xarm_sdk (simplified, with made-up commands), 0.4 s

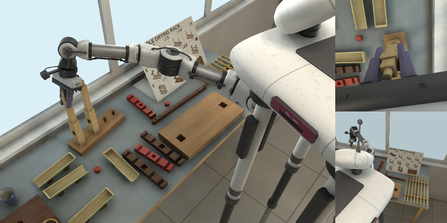R 636 618 276, -15 31 -94, 90 44 0, 22. Base. Camera -287 663 1100, 61 -32 -72, -47 -88 0
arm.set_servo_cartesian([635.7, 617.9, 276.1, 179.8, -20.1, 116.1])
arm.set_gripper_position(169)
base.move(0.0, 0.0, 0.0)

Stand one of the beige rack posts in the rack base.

arm.set_servo_cartesian([635.7, 617.8, 289.5, 179.7, -20.2, 116.1])
arm.set_gripper_position(0)
